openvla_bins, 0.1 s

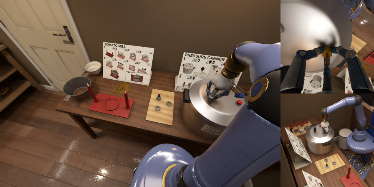R 370 14 603, 0 63 78, -97 -20 16, 22, tips 0 -20 147, 16 10 146, -16 9 146. Base. Camera 734, 0 -63 -78

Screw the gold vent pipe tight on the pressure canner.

128 128 128 128 148 152 13 128 128 128 128 128 128 128 128 128 128 128 128
